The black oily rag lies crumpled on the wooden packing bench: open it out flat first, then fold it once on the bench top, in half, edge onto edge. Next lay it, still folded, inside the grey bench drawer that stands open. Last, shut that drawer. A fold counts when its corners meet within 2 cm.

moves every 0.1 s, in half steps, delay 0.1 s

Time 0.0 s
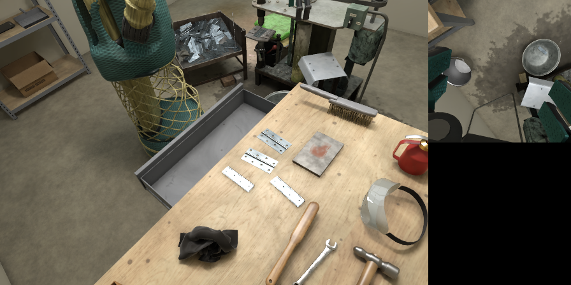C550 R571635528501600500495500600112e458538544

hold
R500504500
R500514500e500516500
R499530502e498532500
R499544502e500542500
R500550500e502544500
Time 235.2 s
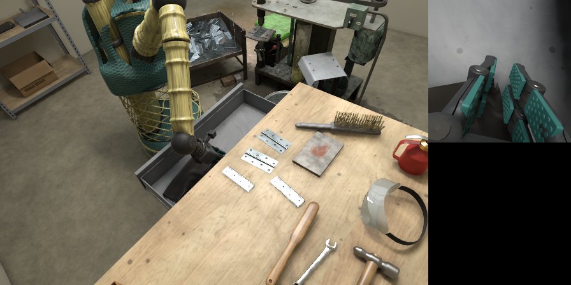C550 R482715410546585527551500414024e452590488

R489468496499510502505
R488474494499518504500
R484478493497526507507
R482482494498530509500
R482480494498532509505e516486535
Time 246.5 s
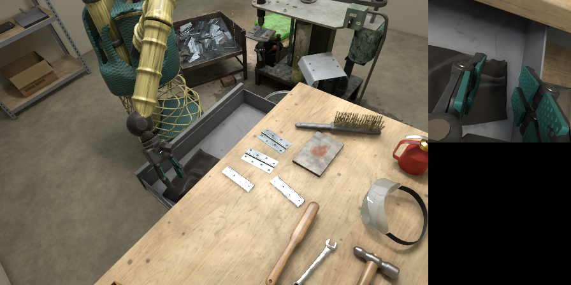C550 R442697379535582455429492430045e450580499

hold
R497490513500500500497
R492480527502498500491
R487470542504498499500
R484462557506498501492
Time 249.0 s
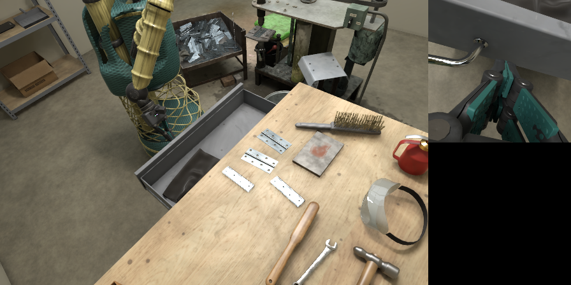C550 R428710438542582461432500426000e456572521

hold
hold
R507500494
R514500489
R517500486
R519498485
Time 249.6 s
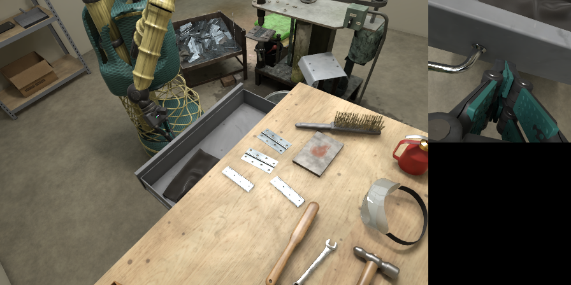C550 R430710436542582462432500426000e457573521

R519498483
R519500483
R519500483498500499500
R518502481497500497500
R520502481494500493500
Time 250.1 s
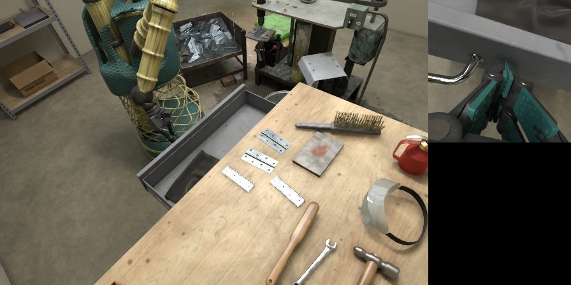C550 R435710432543581461433500426000e459574520

R523502476491500490500
R529502473487500487500
R535502467484500483500
R540504462481500480500e491514459
R546504459480500478500
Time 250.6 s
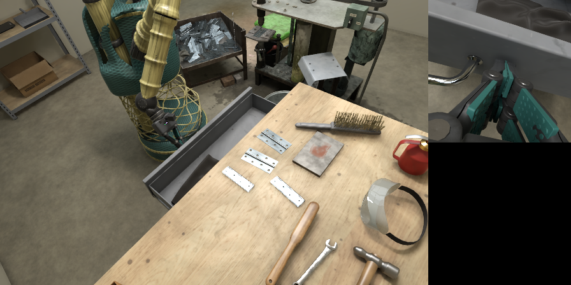C550 R444711423554569451433500426000e457577512

R549504456478500476500
R551504455478500476500
R549506456478500476500e495532444
R547504456478500476500e491532443
R546504459481500480500e495530452
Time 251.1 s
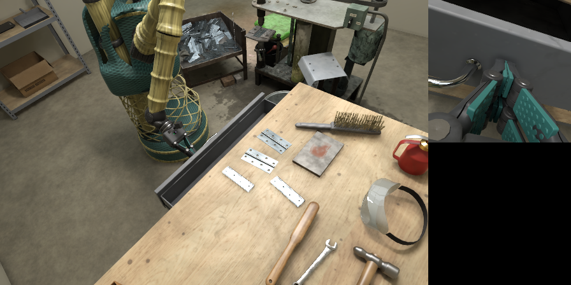C550 R456712412565546440433500426000e457583501

R544502461486500485500e498528464
R546502459492500492500e503520477
R549504456e507516488
R551504455
R549504456
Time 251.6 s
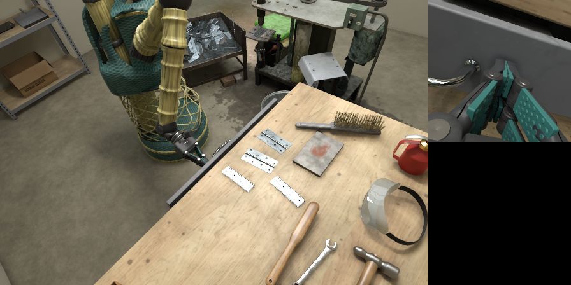C550 R469713401569534436432500426000e457590492

R547502456e508514492
R546502459e504512489
R541502464
R534502471
R524502478
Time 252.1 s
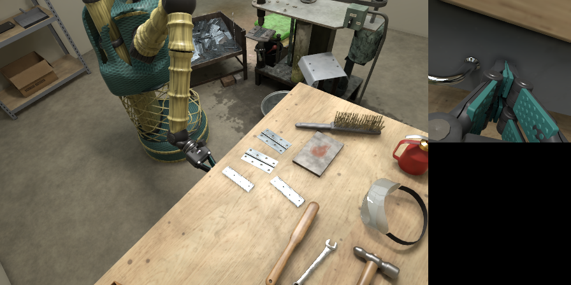C550 R483714388569534437433500426000e460595490

R515500486
R509498494
hold
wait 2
R504498499
R507498496
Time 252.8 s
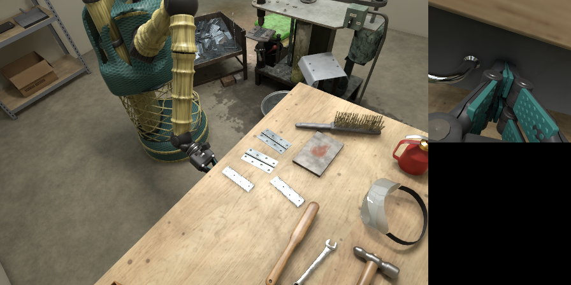C550 R485714386569535436432500426000e461596490

R509498494
R510498491
R509498494
R509498494
R507498494
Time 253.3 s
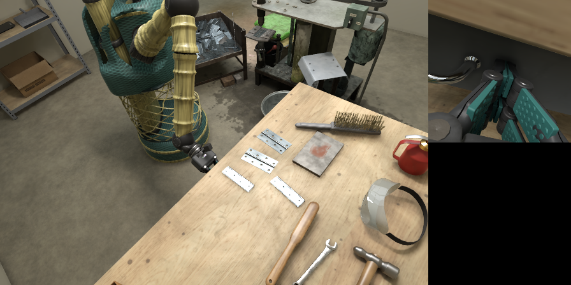C550 R487714385569534437432500426000e462597489

R506498492e492500494
R507498494e492500494
R507498494e499502496
R509498494e501504498
R512498489e501506498
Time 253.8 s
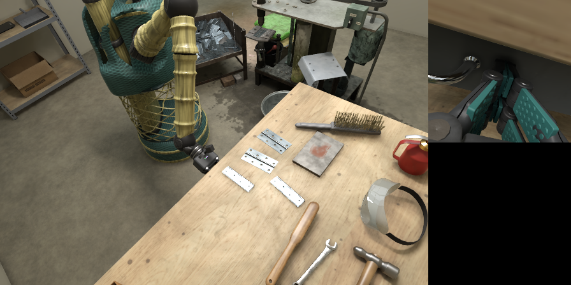C550 R489714383569535437432500426000e461597489

R500500500
hold
hold
hold
hold
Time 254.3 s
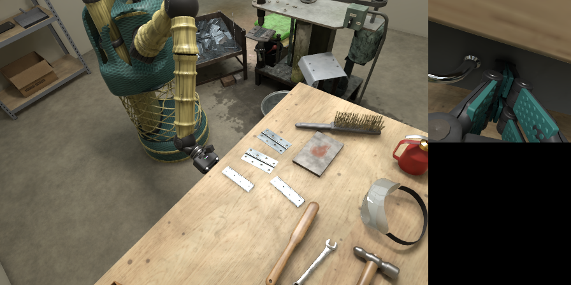C550 R488714383569534437433500426000e461597489

hold
R491496512
R475496524
R460494540e489482507
R450492551
R442484561
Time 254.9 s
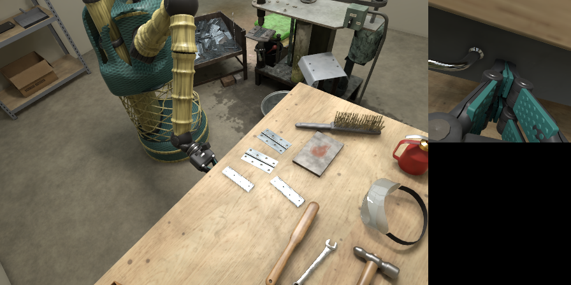C550 R483714388569535436432500426000e460595490

R442472567502498500510e482462529
R459444561505494505508e477442552
R481418550509492510509e477428579
R497404542509490512500e474424592
R506400536509490512511e469426596
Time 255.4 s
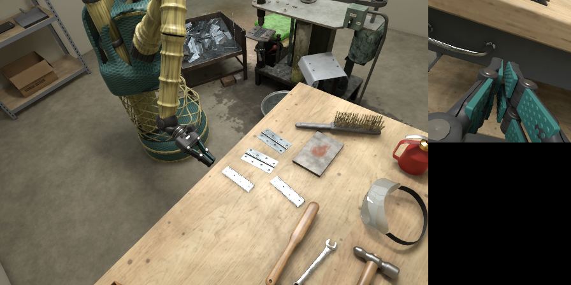C550 R472700404570540441435500424011e455578508

R514402532511490512500e467432596
R526406531511490512505e488450599
R548418530509488512500e504470589
R572434526507484513503
R588458518507484511500
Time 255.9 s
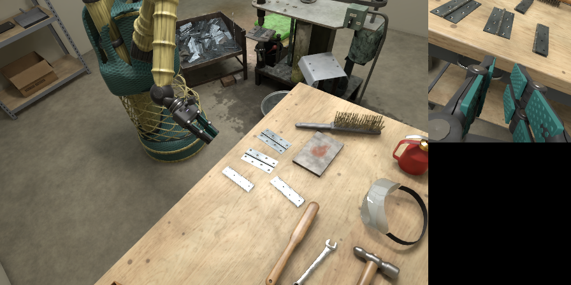C550 R478677412570552451443500418023e452567528

R598476514504484509504
R603486511504484507500
R603490511504484507503e527514508
R601490511504484507500e528516506
R601490511504484507503e532520505
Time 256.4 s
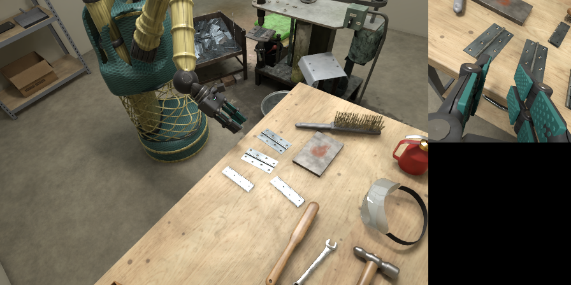C550 R507670416571561465457499410034e460569537

R603490511502484508500e536524504
R601490511504484507504
R601488511503486505500
R601490509503486505503
R601492509504484507500
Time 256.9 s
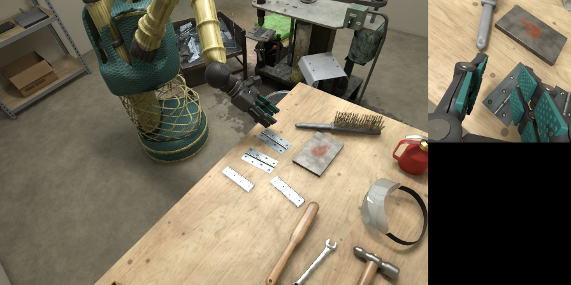C550 R535668419570567478470500405043e470577537

R596496508503486505500
R581506502500492502500
R563516498500496500500
R546518495
R530512495
